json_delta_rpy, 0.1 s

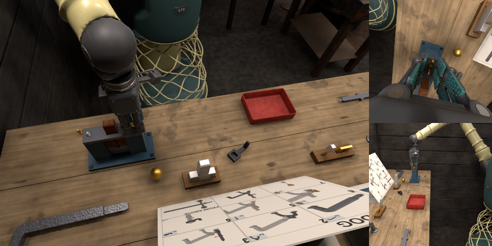R 722 -378 144, 0 0 -100, 97 -23 0, 26. Base. Camera 1058 -406 629, -48 25 -84, 43 90 1

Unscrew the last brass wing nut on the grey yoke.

{"arm": {"position": {"x": -0.1, "y": 0.2, "z": 0.9}, "rotation": {"roll": 0.0, "pitch": 0.0, "yaw": -0.9}}}
